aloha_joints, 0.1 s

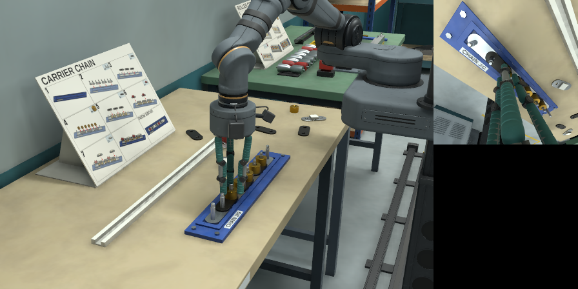R joints 7 -81 54 78 -15 56 -31, 343 414 898, 0 1 -100, 100 -1 0, 29. Torso joints 801. Base. Camera -81 1454 1471, 37 -84 -39, -91 -41 0
[0.125, -1.412, 0.936, 1.356, -0.264, 0.985, -0.536, 0.22, 0.801, 0.000, 0.000, 0.000]

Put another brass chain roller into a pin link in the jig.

[0.126, -1.413, 0.937, 1.357, -0.264, 0.982, -0.535, 0.36, 0.801, 0.000, 0.000, 0.000]
